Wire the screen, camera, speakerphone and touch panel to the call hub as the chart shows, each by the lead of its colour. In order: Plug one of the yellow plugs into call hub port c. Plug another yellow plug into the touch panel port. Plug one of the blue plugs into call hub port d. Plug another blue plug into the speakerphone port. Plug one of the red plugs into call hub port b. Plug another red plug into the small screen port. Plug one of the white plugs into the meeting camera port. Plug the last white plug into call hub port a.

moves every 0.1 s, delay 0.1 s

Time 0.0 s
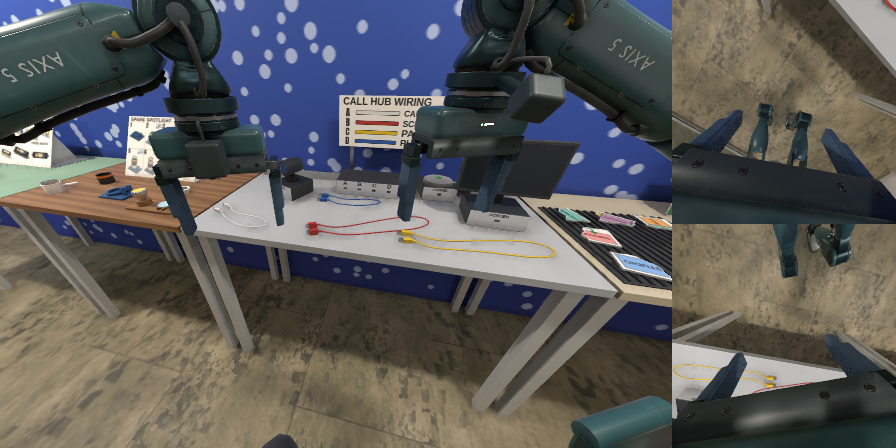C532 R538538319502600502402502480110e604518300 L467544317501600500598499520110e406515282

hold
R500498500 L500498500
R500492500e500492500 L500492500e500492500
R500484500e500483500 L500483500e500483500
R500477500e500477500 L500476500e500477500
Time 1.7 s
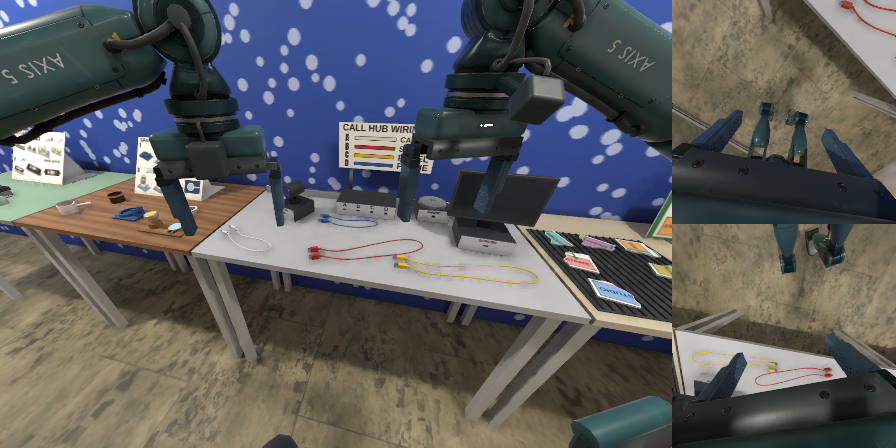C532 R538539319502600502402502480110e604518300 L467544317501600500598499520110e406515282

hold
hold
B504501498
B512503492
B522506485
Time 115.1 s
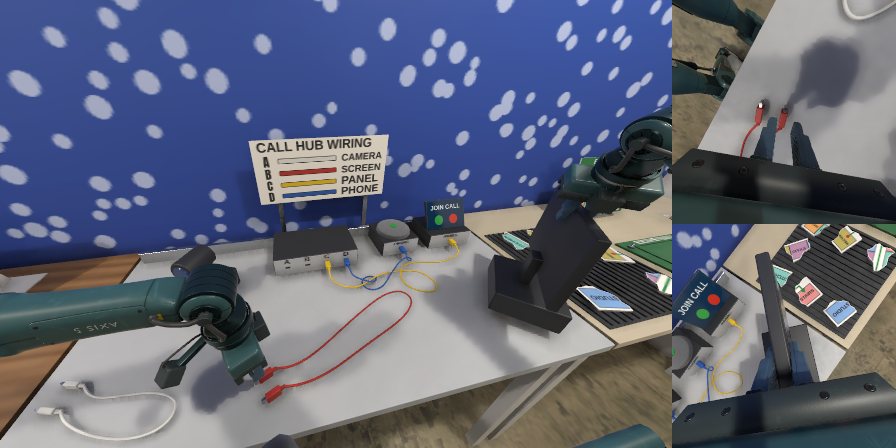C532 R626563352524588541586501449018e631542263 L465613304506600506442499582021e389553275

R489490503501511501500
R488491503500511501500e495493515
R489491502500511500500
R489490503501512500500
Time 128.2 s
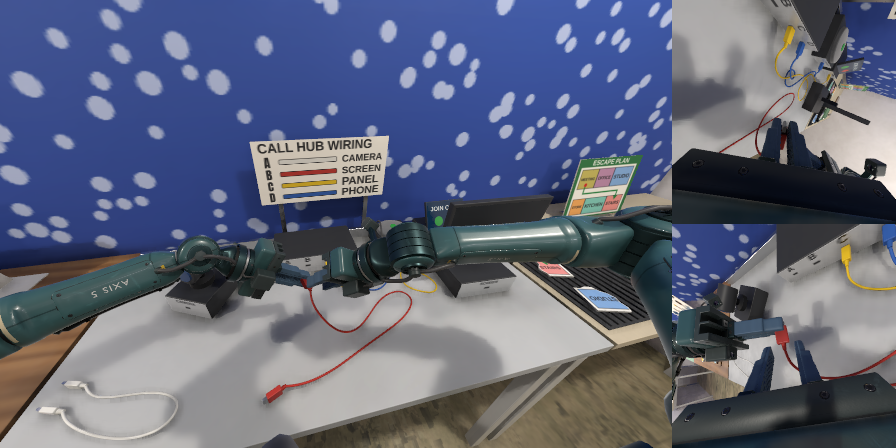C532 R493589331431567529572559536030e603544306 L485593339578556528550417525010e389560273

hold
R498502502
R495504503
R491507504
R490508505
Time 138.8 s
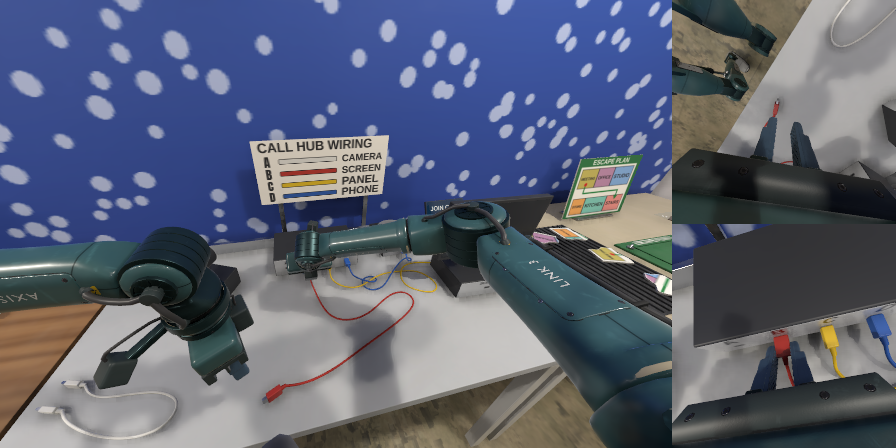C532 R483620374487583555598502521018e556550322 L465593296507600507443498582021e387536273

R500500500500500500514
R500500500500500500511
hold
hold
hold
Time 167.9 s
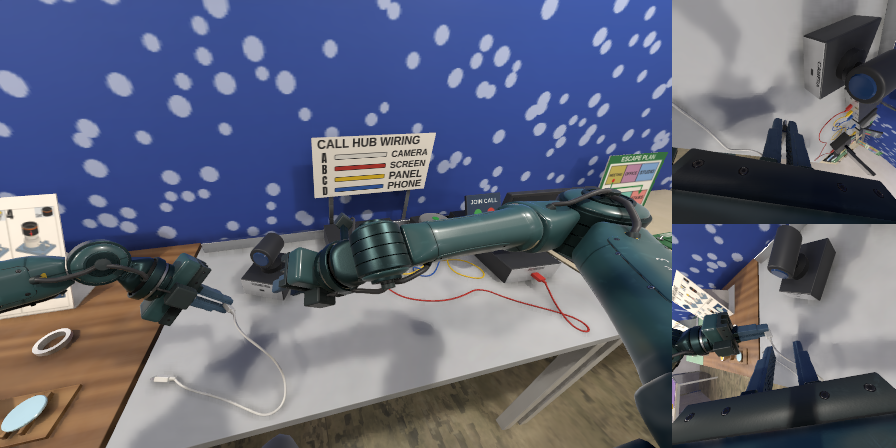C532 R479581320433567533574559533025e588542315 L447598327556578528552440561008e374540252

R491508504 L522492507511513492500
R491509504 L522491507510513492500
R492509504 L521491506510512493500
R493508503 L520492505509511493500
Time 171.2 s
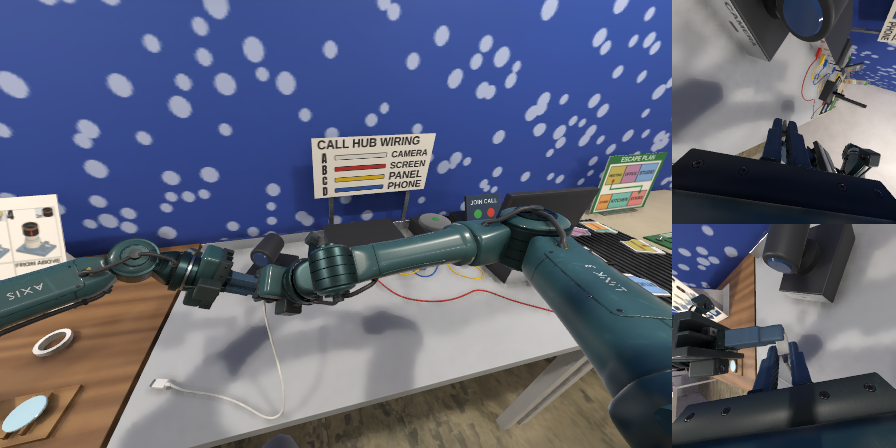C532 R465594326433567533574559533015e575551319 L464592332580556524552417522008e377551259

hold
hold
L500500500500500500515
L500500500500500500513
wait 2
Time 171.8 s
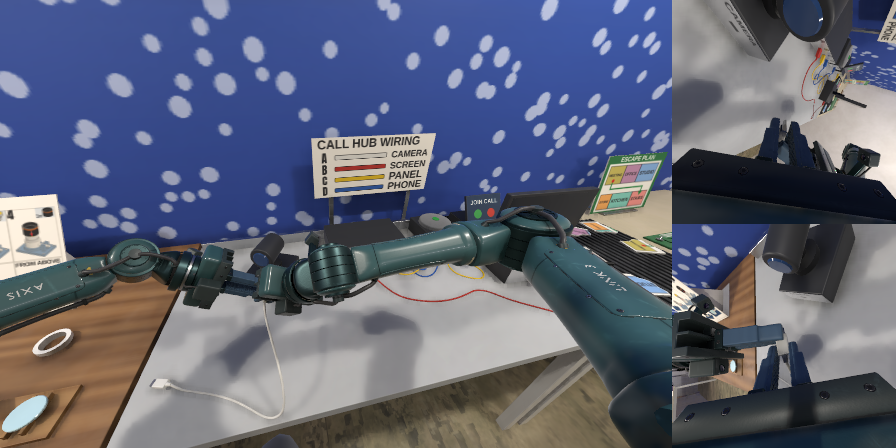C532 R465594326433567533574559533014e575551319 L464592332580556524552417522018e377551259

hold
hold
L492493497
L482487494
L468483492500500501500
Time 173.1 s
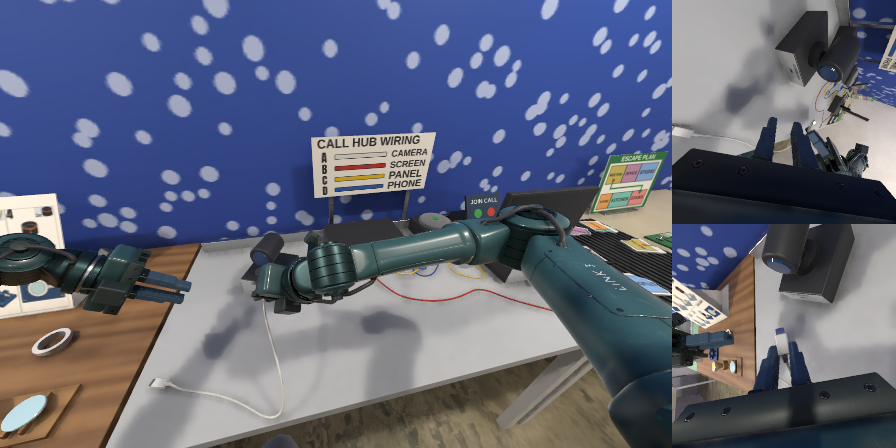C532 R465594326434568533575558532014e573550320 L424590326572564527557424530021e369547239

R491514505501511489500 L447514496497495505500e498498491
R491515505501512488500 L448513496497495505500
R490514504502512487500 L449511496498496505500
R490515504502513487500 L454511497498496505500
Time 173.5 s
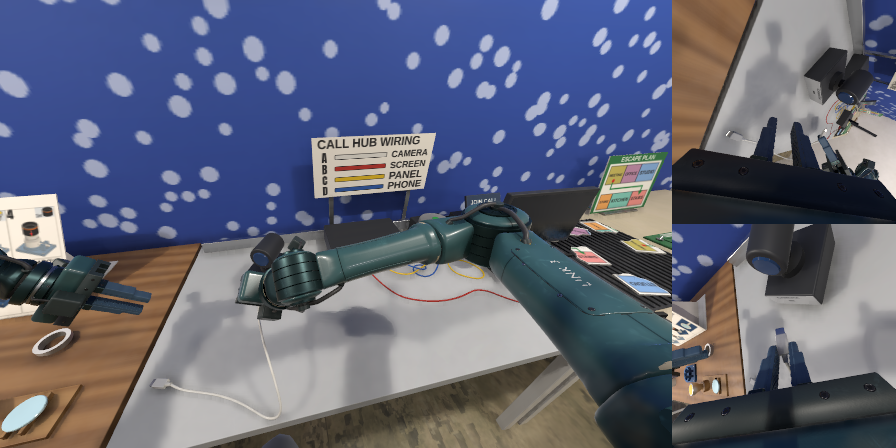C532 R461599328451576543587545520014e560550322 L402596325565570529560429537021e368548235

R491514503501513487500 L462509498498497504500
R492514503501513487500 L473507499498498503500
R492514504501512487500e458498491 L482504499499498503500
R491515505501512488500 L491503499
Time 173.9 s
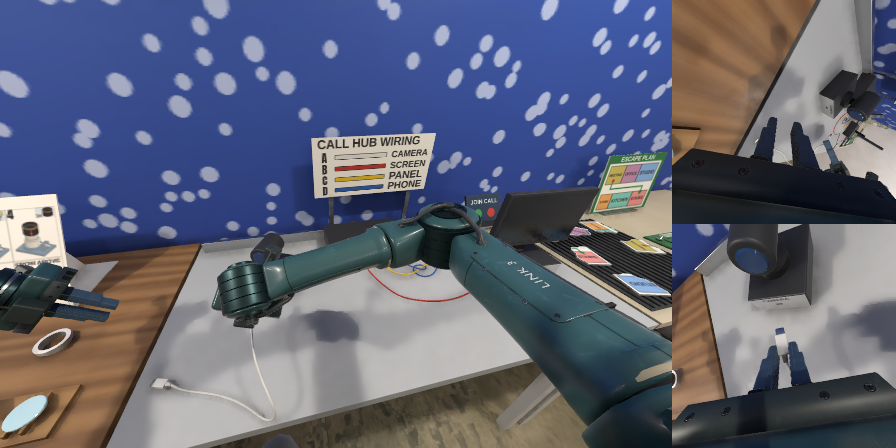C532 R457605329475582551596527503014e541550320 L386600324560574530562433542021e368548236

R491515506502512488500 L497501499
R490519510502512487500
R490520516501512488500
R494520521500508492500
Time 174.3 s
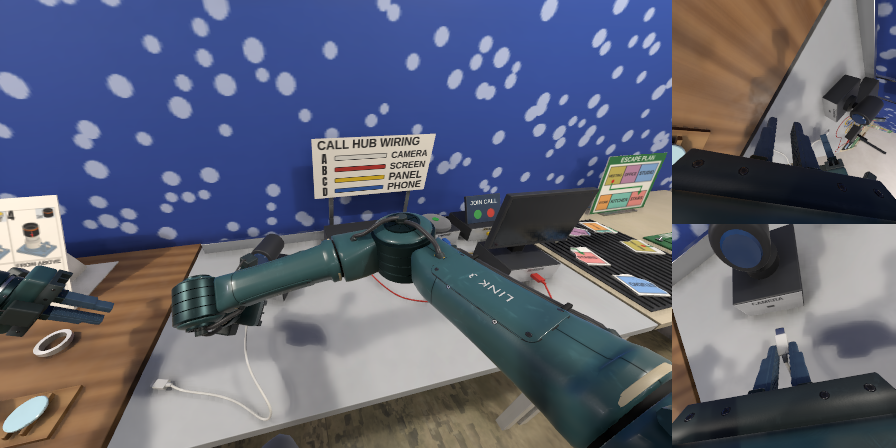C532 R453613332500583555599509486014e524552314 L383601323558575530563435543021e368548235

R498519524501503497500
R500515522
R499510516
R499505508500500500500
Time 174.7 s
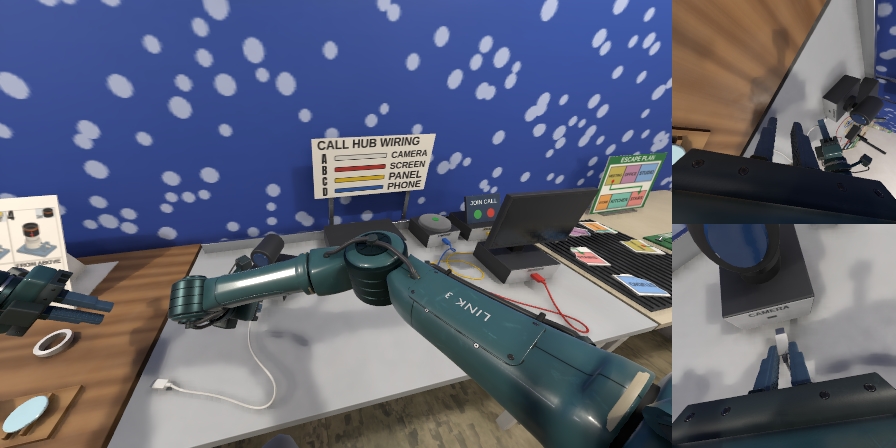C532 R452620341511583555598501479014e517556310 L383601323558575530563435543021e368548235

hold
hold
hold
hold
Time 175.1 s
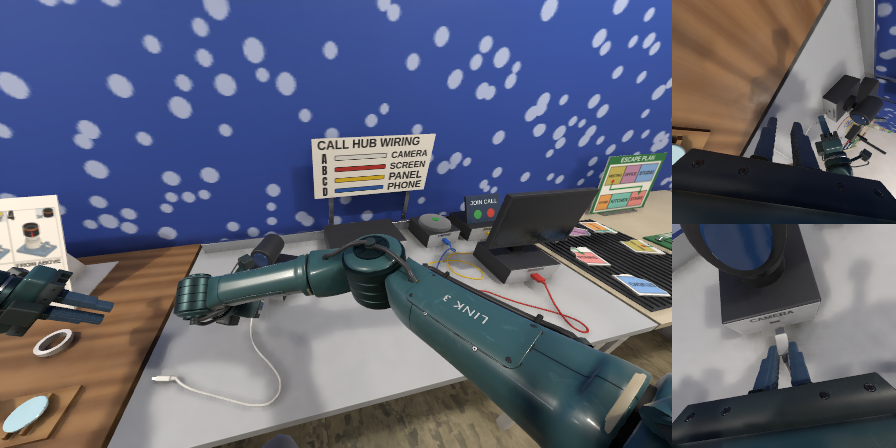C532 R451622343511583555598501479014e516557309 L383601323558575530562435543021e368548235

R499499501
R498498502
R498497502
R498498502
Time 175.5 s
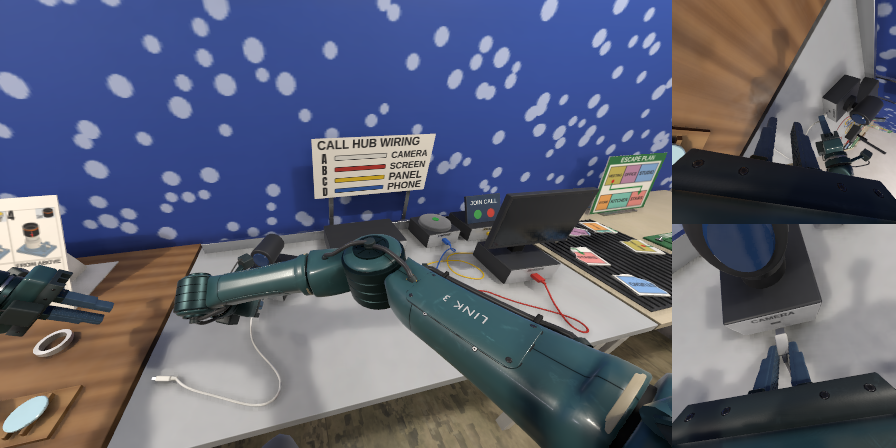C532 R451621344511583555598501479014e516557309 L383601323558575530562435543021e368548235

R499498503
hold
R500499502
hold
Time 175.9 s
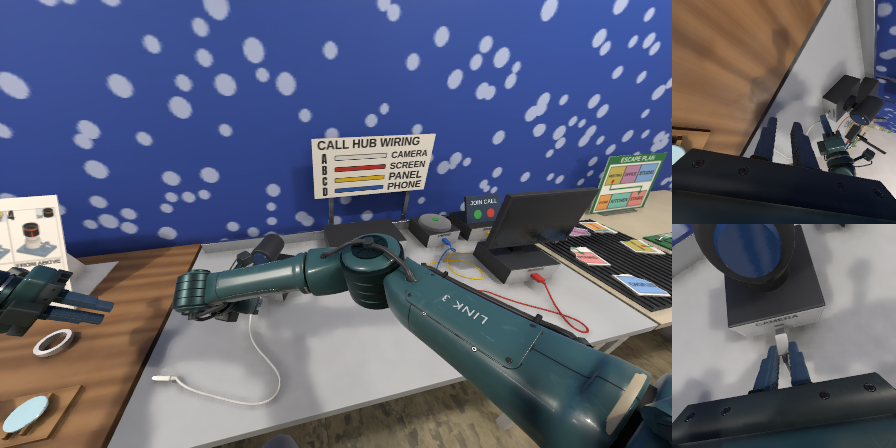C532 R451621345511583555598501479014e515556309 L383601323558575530562435543021e368548235

hold
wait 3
R500501501
hold
hold
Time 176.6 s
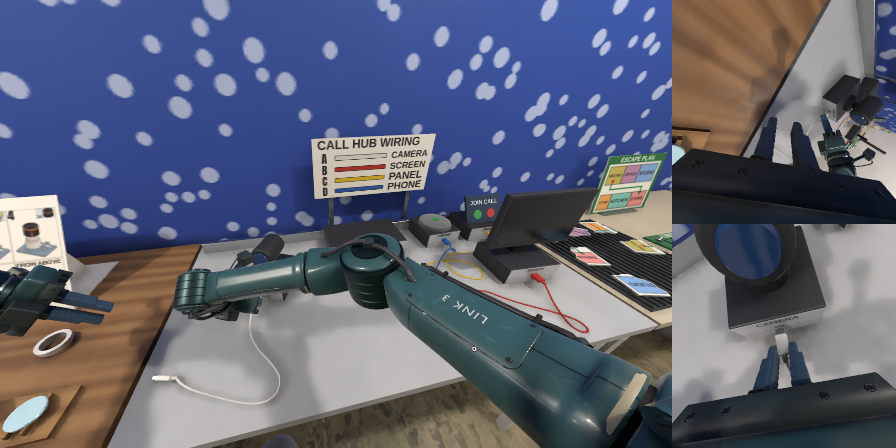C532 R451621345511583555598501479014e515557309 L383601323558575530562435543021e368548235

hold
R501500501
R501500502
hold
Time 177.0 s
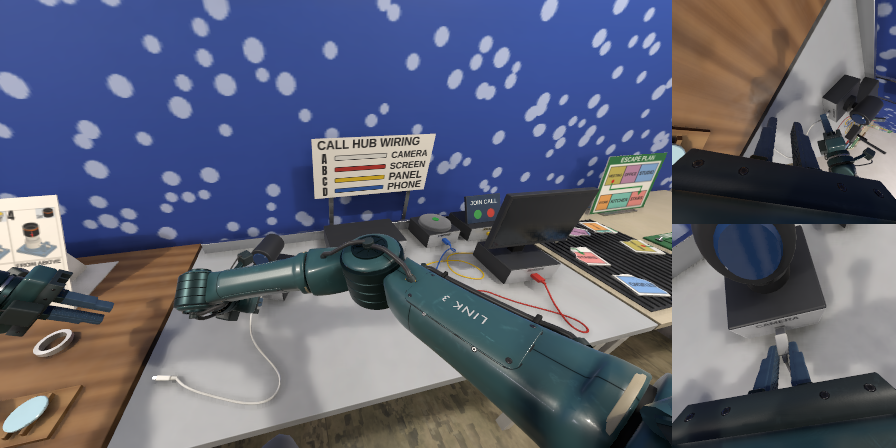C532 R451621346511583555598501479014e515557309 L383601323558575530562435543021e368548235

R500500502
R500500503
hold
R500500503
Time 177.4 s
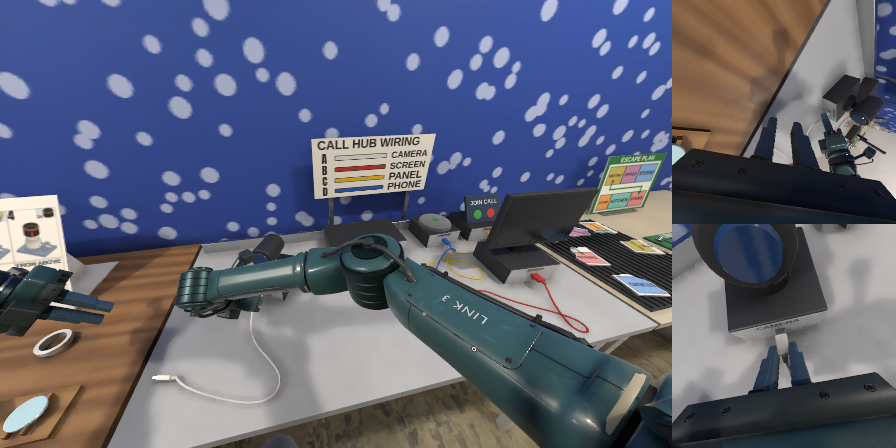C532 R451621346511583555598501479014e515557309 L383601323558575530562435543021e368548235

hold
R501499504
R501499505
R501499506
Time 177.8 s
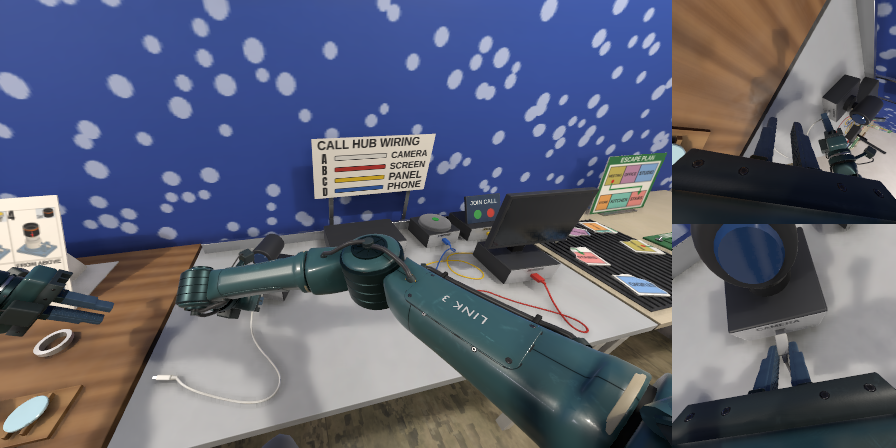C532 R451621347511583555598501479014e515557309 L383601324558575530562435543021e368548236

R501500506
R501500507
R501500507
R501500508
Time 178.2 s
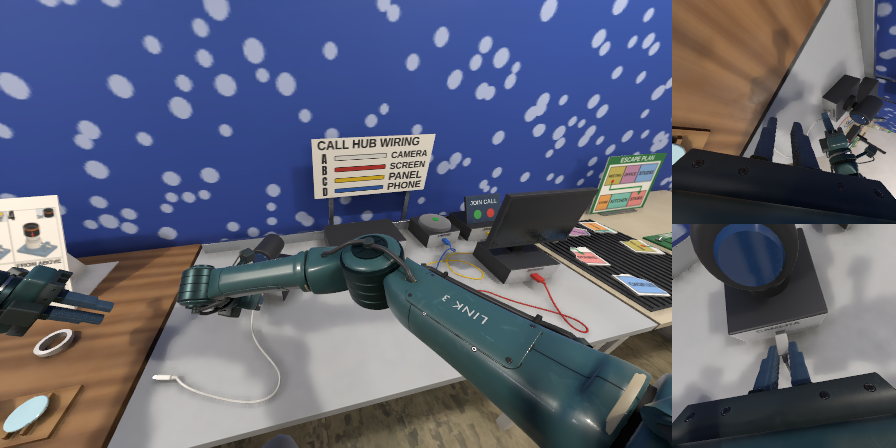C532 R451621347511583554598501479014e515557309 L383601324558575530562435543021e368548236

R501500508
R502499508
hold
hold
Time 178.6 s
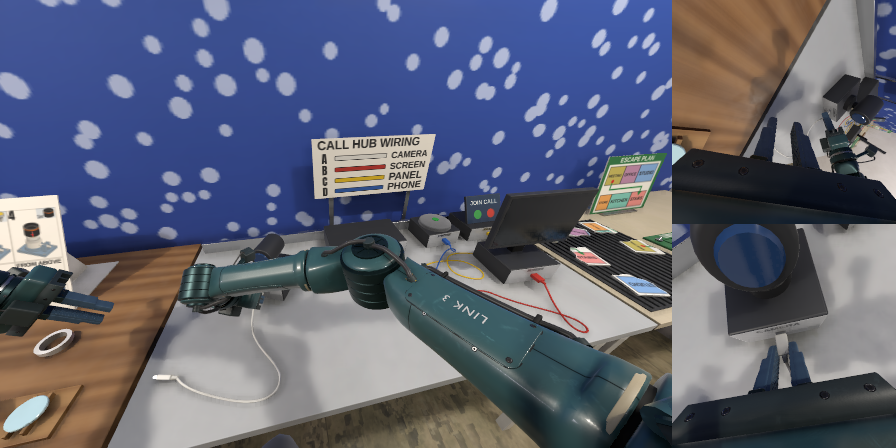C532 R451621348511583554598501479014e516557309 L383601324558575530562435543021e368548236

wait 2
R502499506
R502500507
hold
R502499507
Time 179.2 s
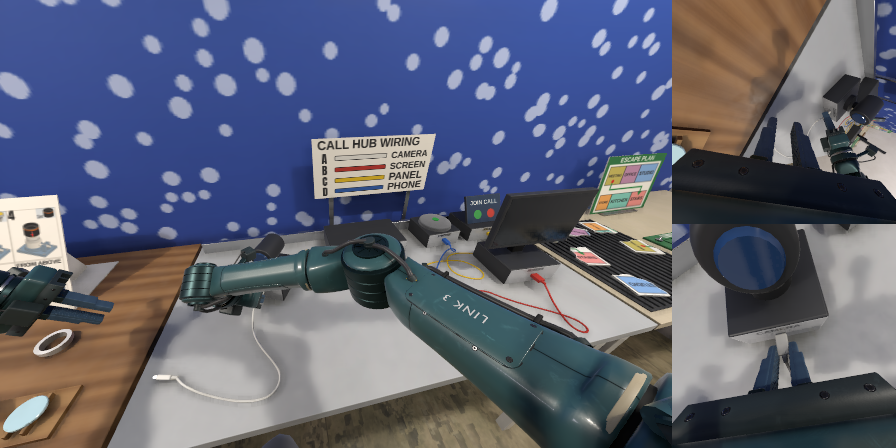C532 R451621348511583554598501479014e516557309 L383601324558575530562435543021e368548236

hold
R502500507
hold
hold
hold
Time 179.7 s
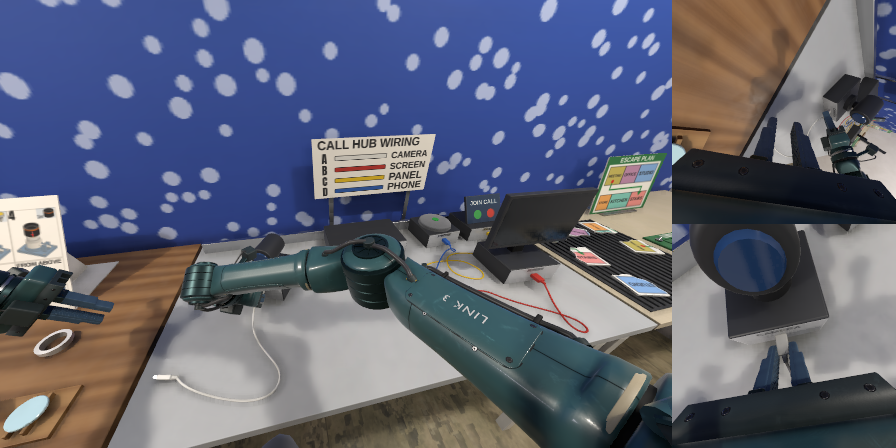C532 R451621349511583554598501479014e516557309 L383601324558575530562435543021e368548236

R502499505
R501499503
R501499502
R500500500
R500500499
hold
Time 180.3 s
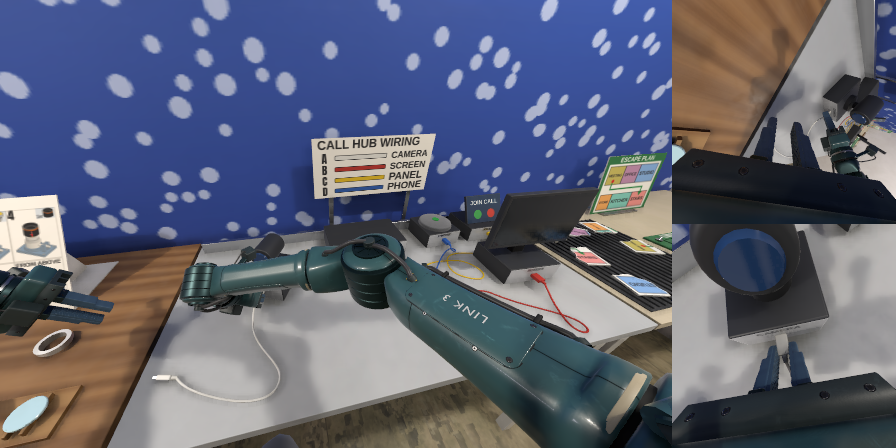C532 R451621349511583555598501479014e516557309 L383601323558575530562435543021e368548235

hold
R500499498
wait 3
R500500500
hold
hold
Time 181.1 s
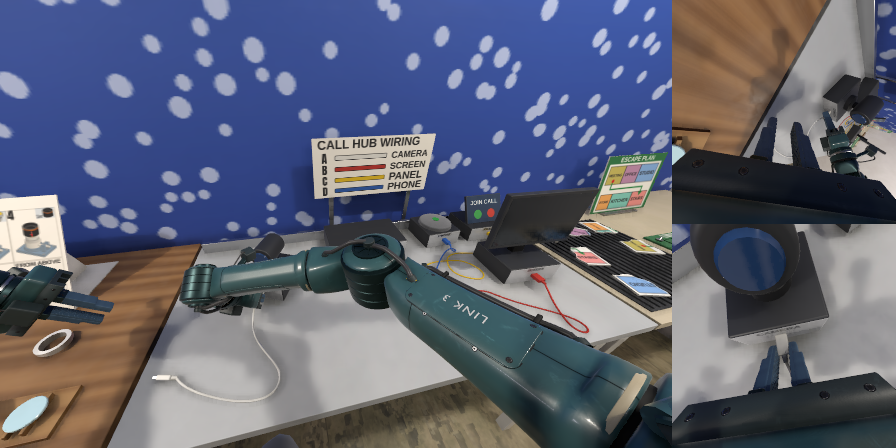C532 R451621349511583555598501479014e516557309 L383601323558575530562435543021e368548235

hold
R500500499500500500514
R500500499500500500511
hold
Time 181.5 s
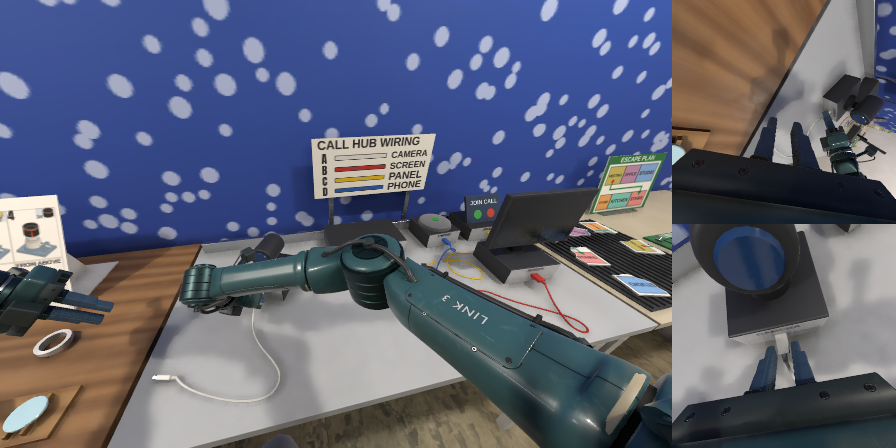C532 R451621348511583555598501479025e516557309 L383601323558575530562435543021e368548235

hold
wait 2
R499491494
R498481487
R500469480500498502500
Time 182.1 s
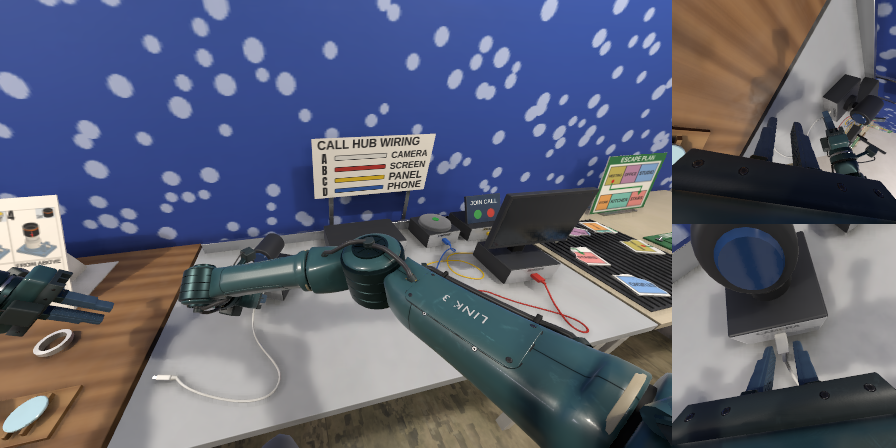C532 R451620347511583555598501479025e516556309 L383601323558575530562435543021e368548235

R505464476499495505500
R514468480499492509500
R522477486499489511500
R526483490498487513500
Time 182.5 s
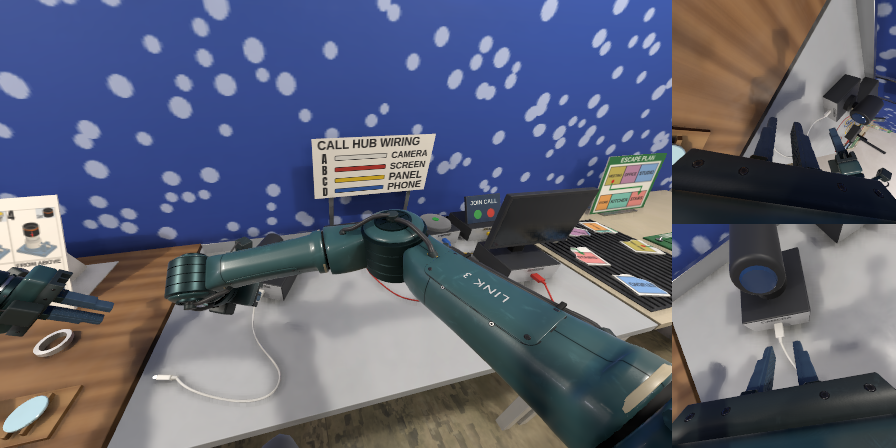C532 R453606339501583555599508485025e525548315 L383601324558575530562434543021e368548236

R527486491498487513500 L500500500499499500505
R528487491498487513500 L503501499498497501500
R528487490498487513500 L507503497496494502500
R528487490498487513500 L510504495493491504500
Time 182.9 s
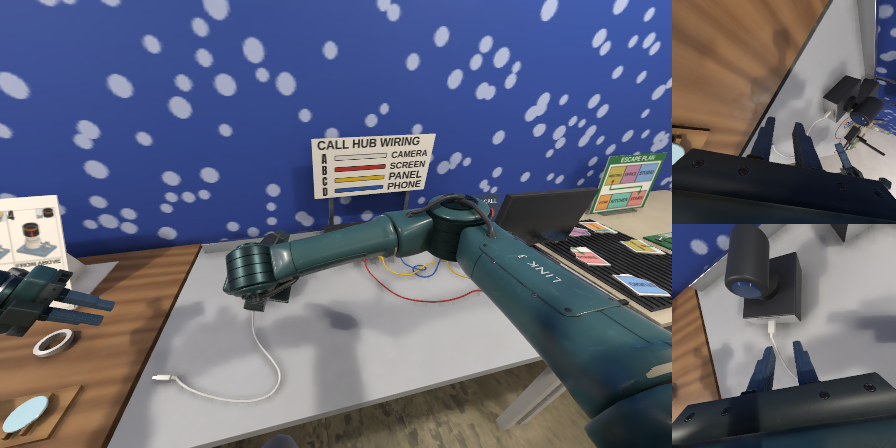C532 R465600335475582552596527504025e550546321 L384601323558576530562435545026e368548235

R527487491499487513500 L511504493491488505500
R527487491499488513500 L512504493491487505500
R527486491499488513500 L512505492491486505500
R524487492499489511500e553500482 L512504492490486505500
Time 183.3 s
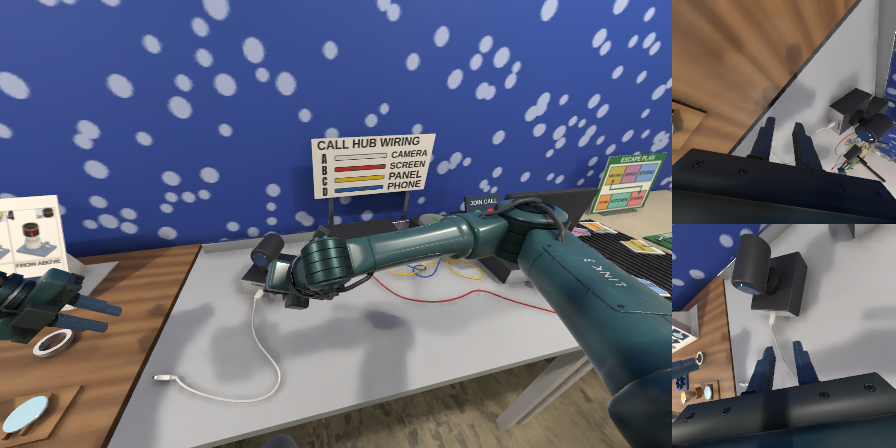C532 R476594331451576543587545520025e576548319 L388603321548583529557445561026e368547231

R521489492499490509500 L512504492490486505500
R514492494499493507500 L512504492490487505500
R509495496499495505500 L512505492490486505500
R504497498 L513505492491486505500
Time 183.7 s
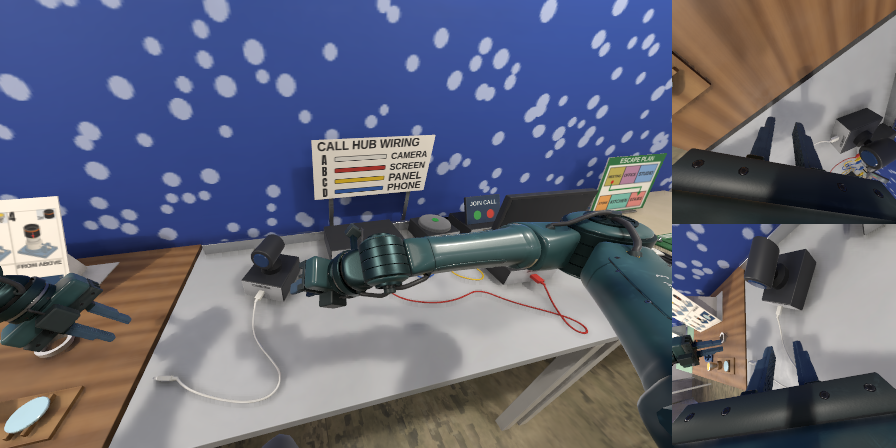C532 R485590327435568535576557531025e594549312 L394605318535590525547459579026e367546231

L513504492491486505500
L513504491490487504500
R500500500 L513505491490487504500
L514505491490486505500
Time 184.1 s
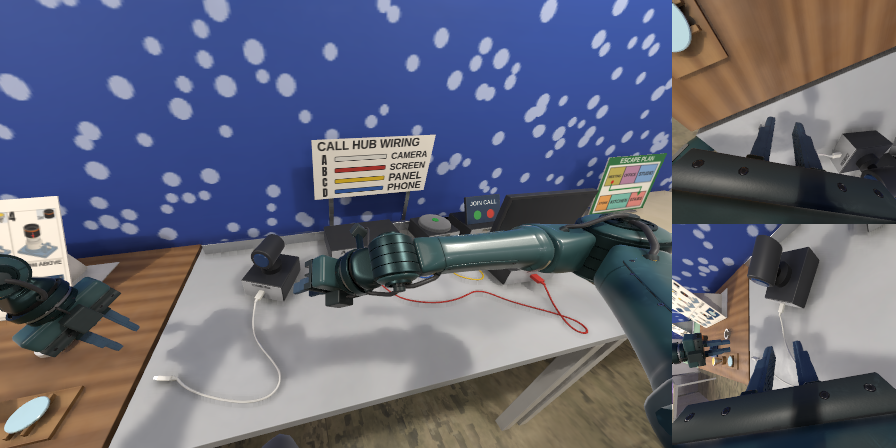C532 R486589327433567533574559533025e597549311 L399607314524595519532474591026e368545233

L514505491490486505500
L515505490490486505500
L516506490491487505500
L518508489492489504500
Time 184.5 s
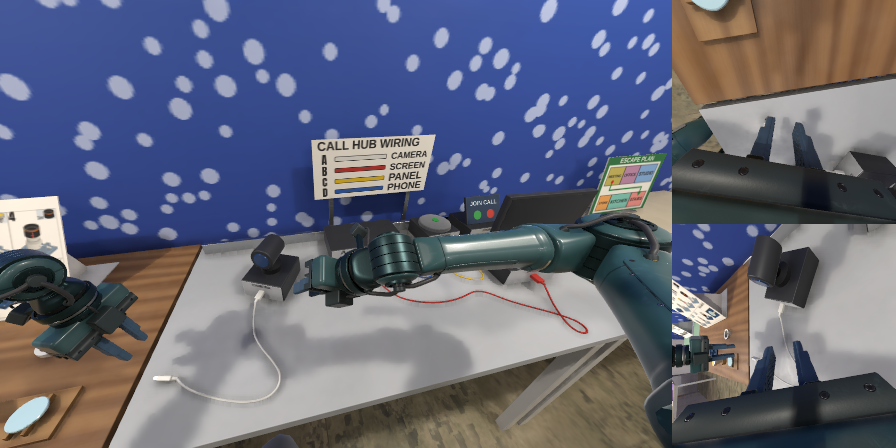C532 R486589327433567533574558533025e597549311 L405609310514599508514490599026e369545238

L518511489494492503500
L515511491497496501500
L512509494499499500500
L506505497
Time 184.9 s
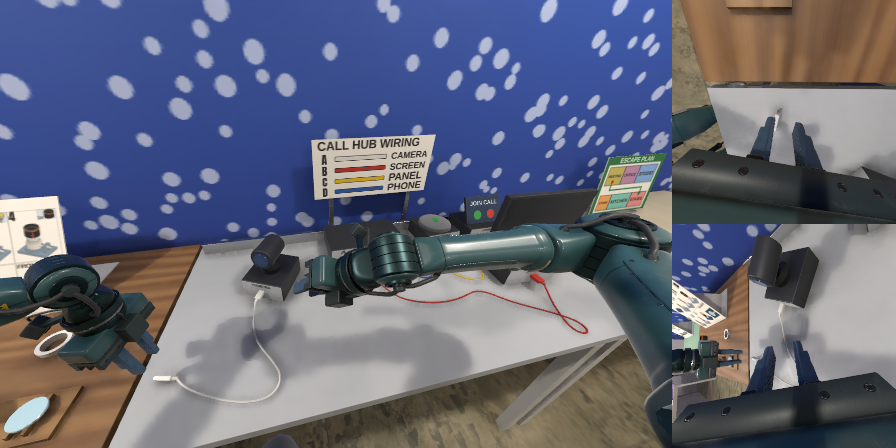C532 R486589327433567533574558533025e596549311 L412613306509600501502498600026e370546242

L502502499500500500500
hold
hold
L500503499503500501494
L499506498507500502500
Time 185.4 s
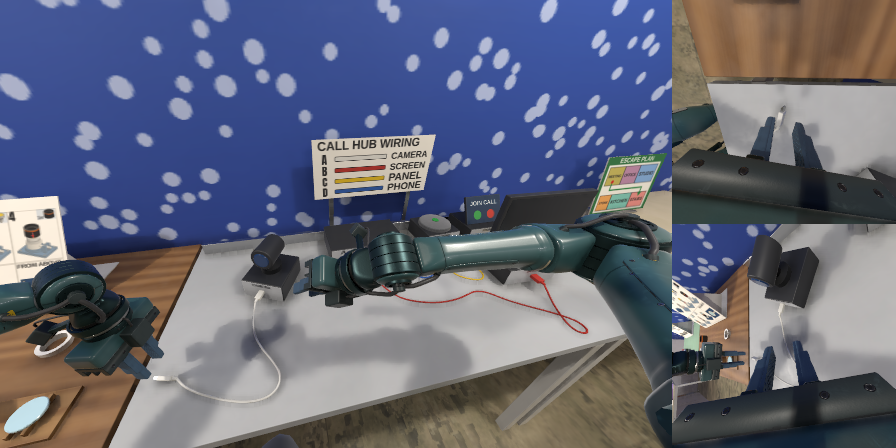C532 R486589327433567533574558533025e596549311 L414615306509600501502499600026e370546243

L499510497511499504500
L499512496514499505500
L500514497513500505500
L500514499510500503500
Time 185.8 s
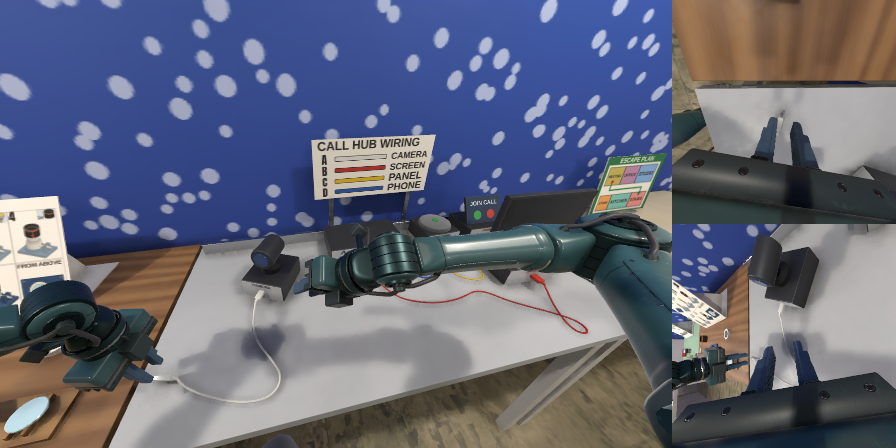C532 R486589327433567533574558533025e597549311 L414619304504599516501484599020e369547237

L500513501506500502500
L499511502
L500508502
L499505501
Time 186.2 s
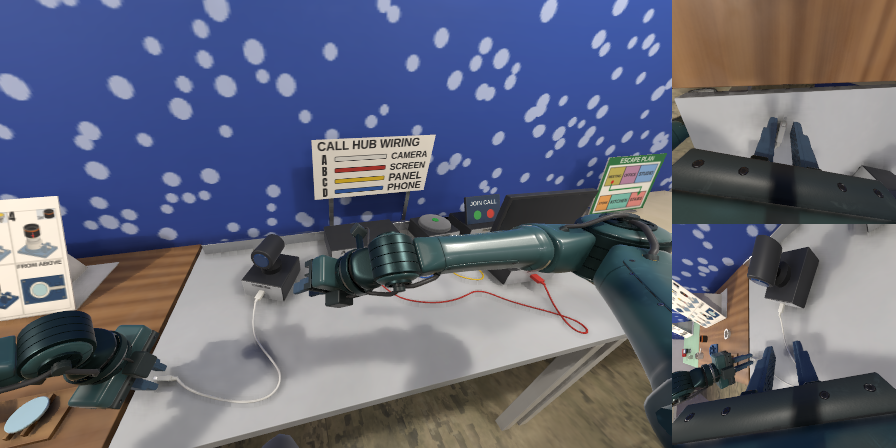C532 R486589327433567533574558533025e597549311 L414624304500597525502475597020e368549235

L500503500
hold
hold
hold
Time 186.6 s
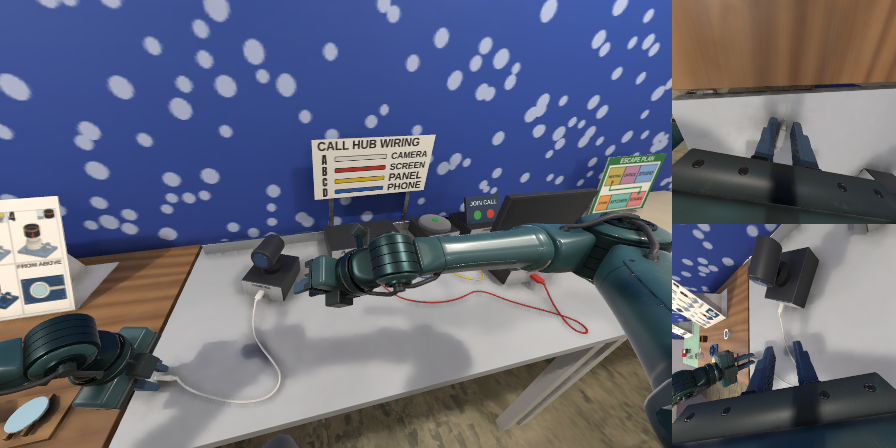C532 R486589327433567533574558533025e597549311 L414626305501597525502475597020e368550235

L499500500500500500480
hold
L500500500
hold
hold
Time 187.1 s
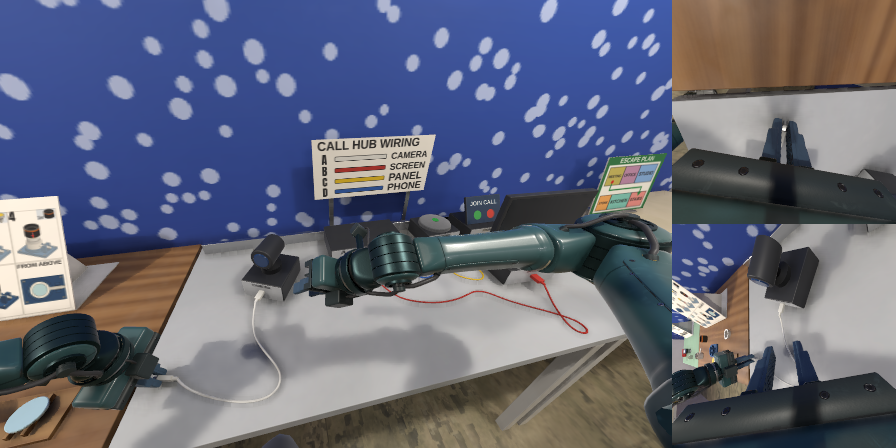C532 R486589327433567533574558533025e597549311 L413626305501597526502474597008e368550235

hold
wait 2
L502489501
L505478502
L511467505502504498500e499488500
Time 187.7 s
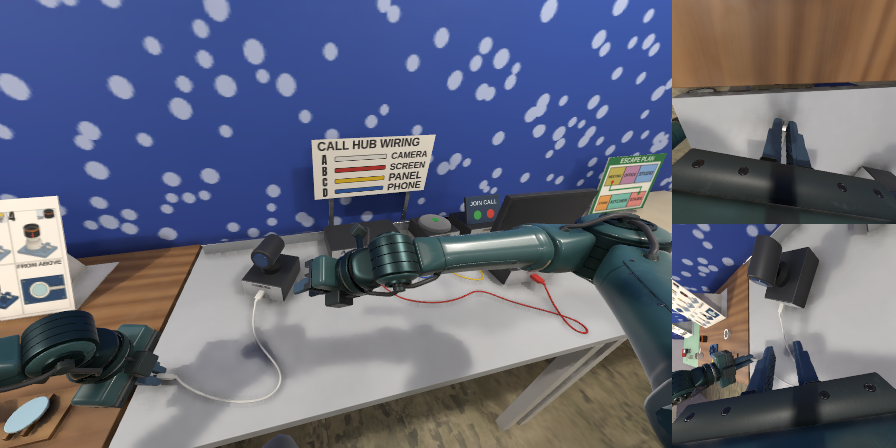C532 R486589327433567533574558533025e597549311 L414623305501597526502474597008e368550235

L517462509504508497500
L522468512507511495500
L525480513508514494500
L525488514509516494500
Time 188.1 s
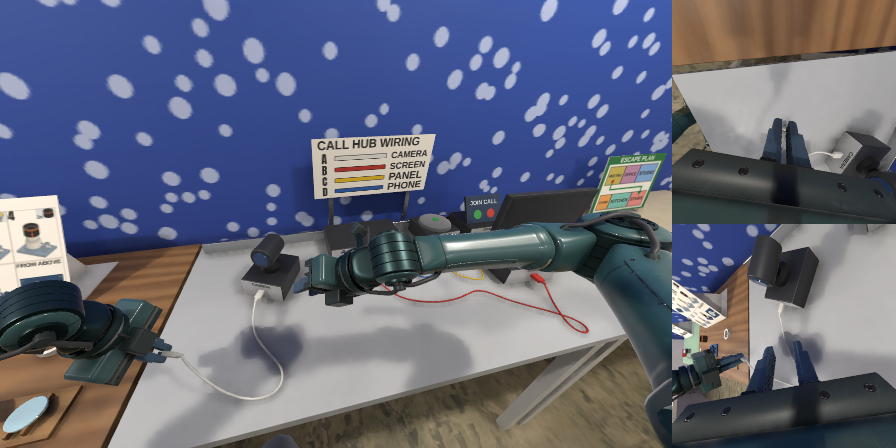C532 R486589327433567533574558533025e596549311 L422609309509594532512467594008e368545235

L524491515509516494500
L524493514509515494500
L523493513509515494500
L523492513509516494500
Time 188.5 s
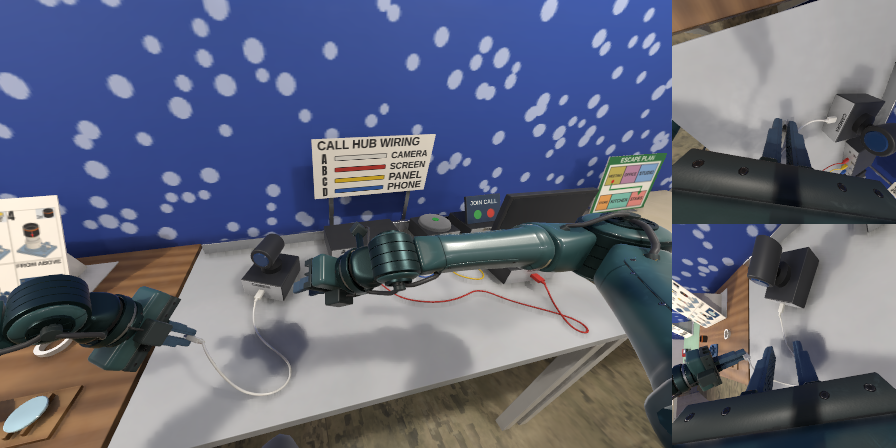C532 R486589327433567533574558533025e597549311 L432605314525588540530454584008e369545237

L523491514509516494500
L524492513509515494500
L525492512509515493500
L524492511509516493500e503502510
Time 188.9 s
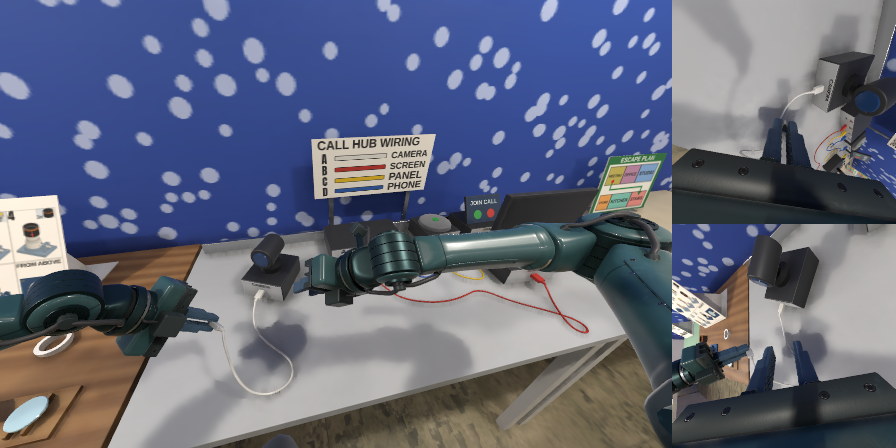C532 R486589327433567533574558533025e597549311 L442602320542580543543441568008e369546241

L524492511509516494500
L524491512509515494500
L524491511509515494500
L525491511509516494500
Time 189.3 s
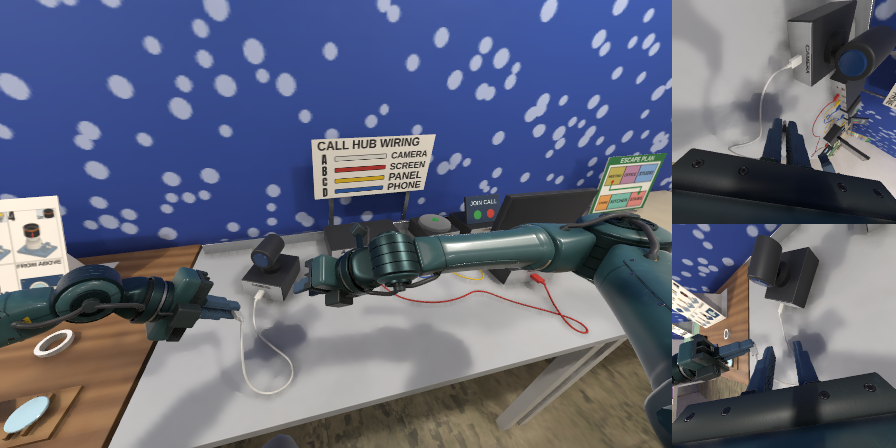C532 R486589327433567533574558533025e596549311 L452598324559570541550429549008e371548246

L527492512509516494500
L532491515509515494500e511509524
L536491516508514495500
L536493515505509497500
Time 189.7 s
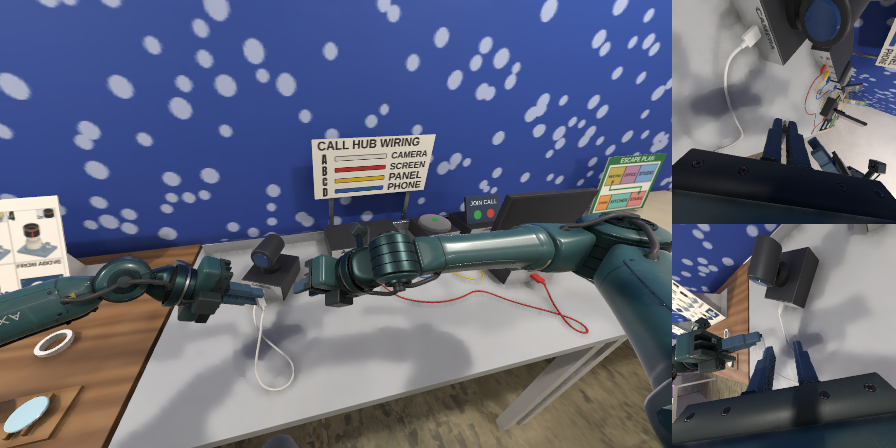C532 R486589327433567533574558533025e597549311 L464595330573559534552419528008e375552254

L534495513503504498500
L526497511
L518498508
L509499504
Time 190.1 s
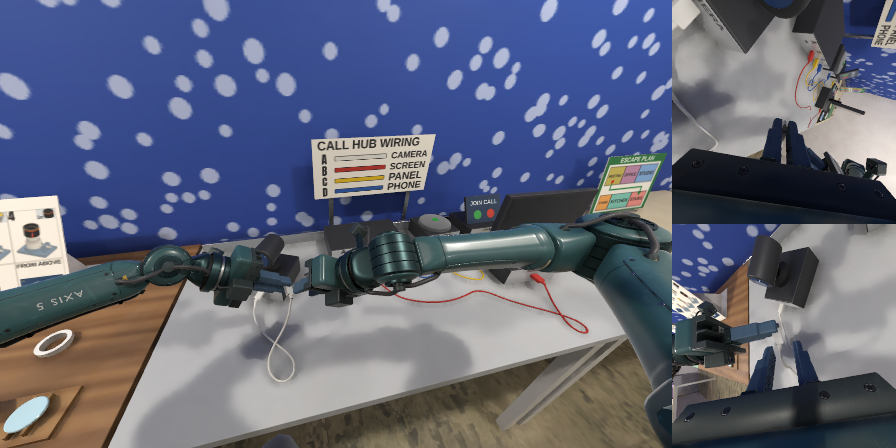C532 R486589327433567533574558533025e596549311 L477593335576556532552417521008e381554265

hold
hold
hold
R498502502
R495504504
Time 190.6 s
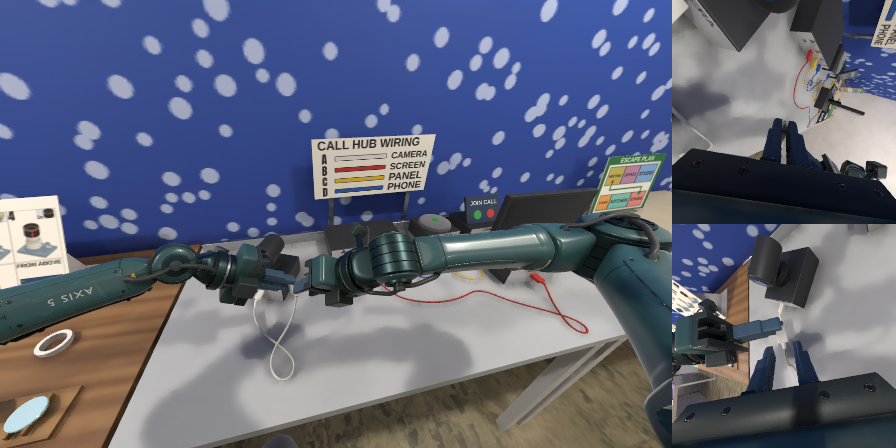C532 R486589327433567533574558533025e596549311 L478593336576556532552417521008e383554267

R491508505
R490510506
R490509505
R491507505
